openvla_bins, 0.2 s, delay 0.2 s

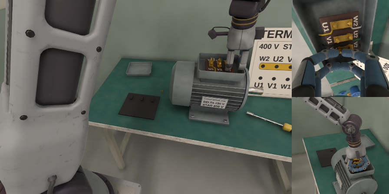R 311 -112 537, 27 62 74, 36 -78 52, 5, tips 19 -10 130, 18 10 131, -18 6 129, -18 -6 129. Base. Camera 535, -7 -73 -68

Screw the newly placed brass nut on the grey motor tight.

127 129 127 123 145 151 0 128 128 128 128 128 128 128 128 128 128 128 128 128 128 128
